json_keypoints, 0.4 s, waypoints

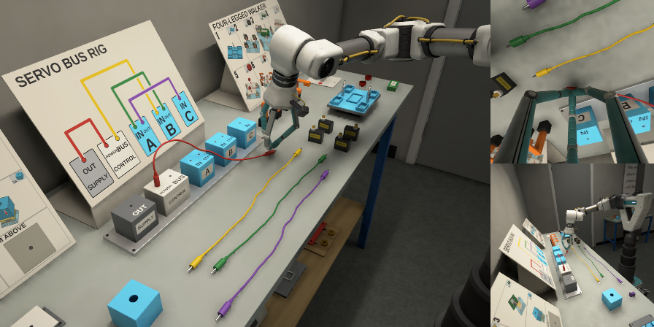R 579 -157 36, 18 -10 -98, 84 54 10, 0, tips 0 -6 198, 5 3 198, -5 3 197. Base. Camera 215 674 610, 39 -72 -57, -88 -47 -1
{"arm": {"points": [557.8, -145.7, 153.2, 571.0, -162.7, 34.7, 587.7, -151.9, 36.7], "thumb": [0.0, -6.1, 197.6], "index": [5.2, 2.8, 197.6], "middle": [-5.1, 3.1, 197.4]}, "base": [0.0, 0.0, 0.000]}

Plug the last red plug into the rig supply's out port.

{"arm": {"points": [559.7, -144.1, 136.5, 570.0, -163.3, 17.7, 592.6, -149.0, 20.4], "thumb": [0.0, -10.1, 199.6], "index": [8.2, 4.8, 199.6], "middle": [-8.1, 5.1, 199.4]}, "base": [-0.1, -0.2, 0.000]}
